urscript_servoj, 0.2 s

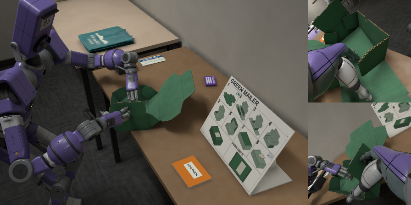R joints 51 42 -24 119 87 -46 41, 458 -24 909, -25 91 -34, 96 27 0, 96, tips 15 -12 123, 21 106 124, 4 107 125, -13 107 122. L joints 59 50 -19 104 84 -85 -53, 475 237 798, 4 3 -100, -19 98 2, 96, tips 15 12 123, 21 -106 124, 4 -105 125, -13 -107 121. Torso joints 328. Base. Camera 900 -1225 1818, -17 80 -57, 98 16 -7
servoj([0.8904, 0.7272, -0.4203, 2.0824, 1.5214, -0.7994, 0.7203]) # right
rq_move(0) # right
set_thumb([0.015, -0.012, 0.123]) # right
set_index([0.021, 0.106, 0.124]) # right
set_middle([0.004, 0.107, 0.125]) # right
set_ring([-0.013, 0.107, 0.122]) # right
servoj([1.0285, 0.8764, -0.3293, 1.8075, 1.4732, -1.4842, -0.9186]) # left
rq_move(0) # left
set_thumb([0.015, 0.012, 0.123]) # left
set_index([0.021, -0.106, 0.124]) # left
set_middle([0.004, -0.105, 0.125]) # left
set_ring([-0.013, -0.107, 0.121]) # left
set_torso([0.328])
set_base([0.000, 0.000, 0.0000])

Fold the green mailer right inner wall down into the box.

servoj([0.9007, 0.7250, -0.4252, 2.0765, 1.5261, -0.8097, 0.7232]) # right
set_thumb([0.015, -0.013, 0.123]) # right
set_middle([0.004, 0.106, 0.125]) # right
servoj([1.0355, 0.8729, -0.3472, 1.8023, 1.4533, -1.4941, -0.9106]) # left
set_thumb([0.015, 0.012, 0.122]) # left
set_index([0.022, -0.105, 0.124]) # left
set_middle([0.004, -0.102, 0.126]) # left
set_ring([-0.013, -0.107, 0.122]) # left
